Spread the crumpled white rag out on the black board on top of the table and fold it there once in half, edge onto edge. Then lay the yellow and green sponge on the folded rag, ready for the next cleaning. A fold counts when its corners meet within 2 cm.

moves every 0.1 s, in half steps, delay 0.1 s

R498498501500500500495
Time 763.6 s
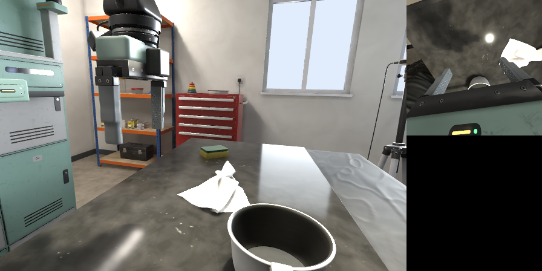C512 R475519331500600500527500596110e423394346

R501498507500506500500
R503498516500514500487
R506498526500524500500
R508498535500532500480
R510498539500536500500
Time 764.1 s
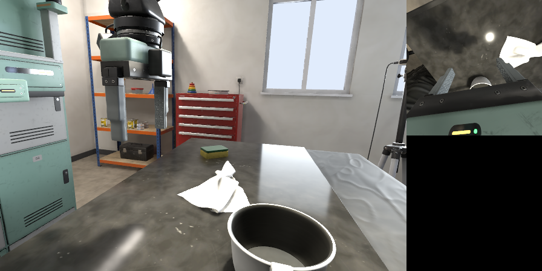C512 R476519336500600500540500592090e424394349

R511498541500538500492
R511498541500538500500
R511498541500538500492
R510498539499536498500
R510498539499538498492
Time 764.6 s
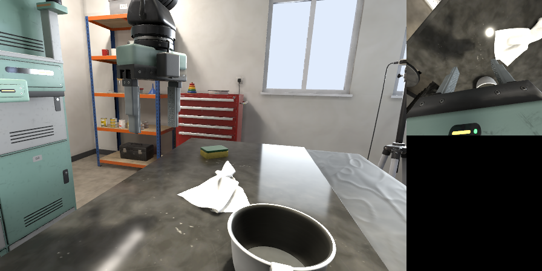C512 R479519345500600500567500574074e425395357

R511498541500538500500
R511498541500538500492
R511498541500536500500
R511496541500538500492
R511498538500538500500
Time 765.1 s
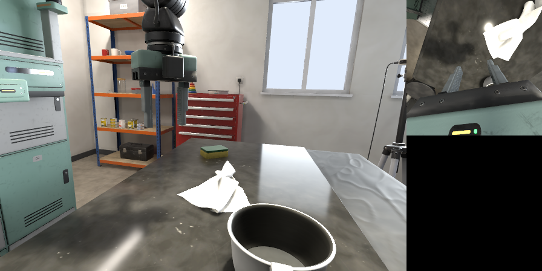C512 R482519354500600500587500549050e427396365

R510498539500538500493
R510498539500536500500
R511498541500536500492
R511498538500536500500
R510498539500538500496
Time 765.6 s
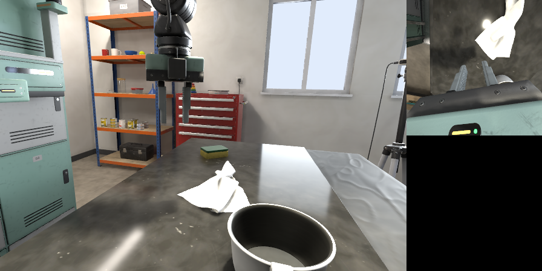C512 R485519364499600500598501520035e428397373

R510498533499534498500
R509498529499526498500
R504498517500516500500
hold
hold
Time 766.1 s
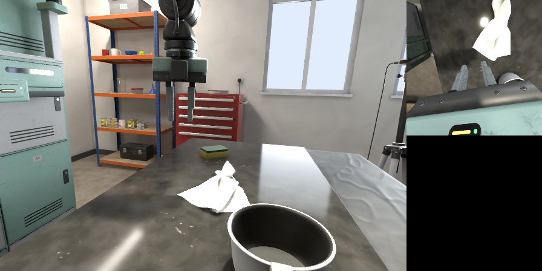C512 R487519369500600500600500501031e428398378

hold
hold
hold
R496496501
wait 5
Re494504500
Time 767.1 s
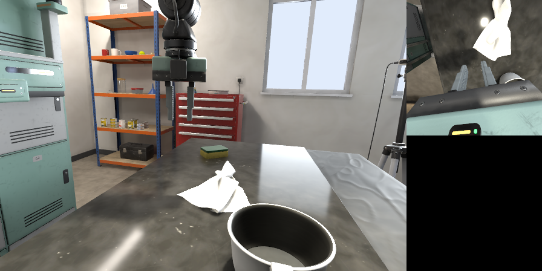C512 R486519369500600500600500501031e428398377

R498498501e490508498
Re486512499
Re483512499
Re480516498
Re479520497
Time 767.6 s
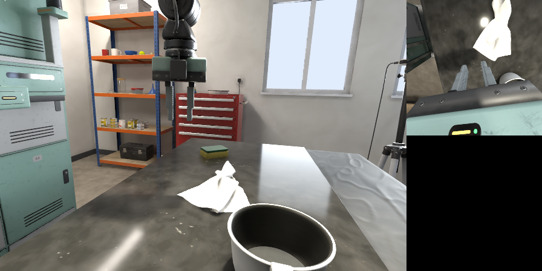C512 R486519369500600500600500501031e425401377

R498496501e476524497
Re473526496
Re473528496
Re475530495
Re475532495
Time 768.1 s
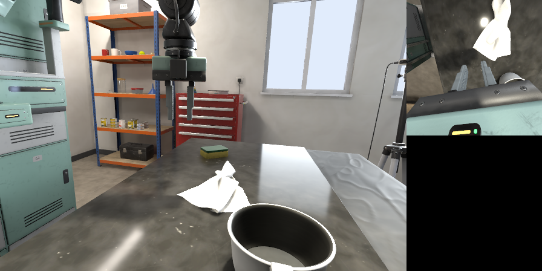C512 R486518369500600500600500501031e419407376

R500498500e475532495
Re478534495
Re478534495
Re478534495
Re478534495
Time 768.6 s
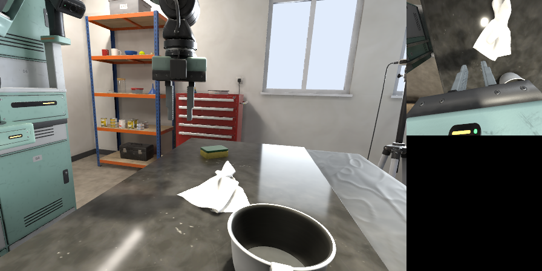C512 R486518369500600500600500501031e413416375

Re481532496
Re483530496
R498500501e486524496
Re489522496
Re493516498
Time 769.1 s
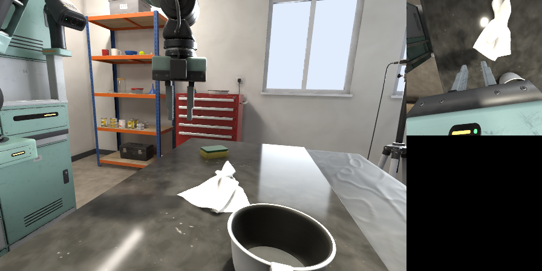C512 R486519369500600500600500501031e410422374

hold
Re496508498
hold
hold
hold
